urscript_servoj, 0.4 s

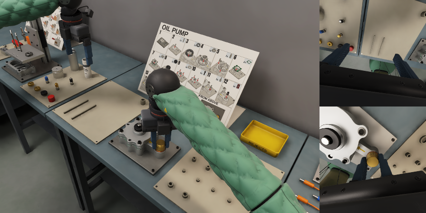R joints 79 35 -70 115 -93 107 30, 665 -57 842, -1 -1 -100, 75 -66 0, 29. L joints 101 62 -81 110 101 -106 50, 698 361 982, -1 0 -100, 0 -100 0, 110. Torso joints 444. Base. Camera 251 -380 1388, 62 50 -61, 64 -77 3
servoj([1.3771, 0.6024, -1.2186, 2.0145, -1.6149, 1.8643, 0.5289]) # right
rq_move(189) # right
servoj([1.7591, 1.0751, -1.4088, 1.9130, 1.7647, -1.8483, 0.8739]) # left
rq_move(0) # left
set_torso([0.444])
set_base([0.000, 0.000, 0.0000])

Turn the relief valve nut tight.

servoj([1.3650, 0.6000, -1.2027, 2.0118, -1.6149, 1.8715, 1.1903]) # right
rq_move(196) # right
servoj([1.7589, 1.0745, -1.4091, 1.9121, 1.7645, -1.8483, 0.8735]) # left
set_base([0.000, 0.000, -0.0004])
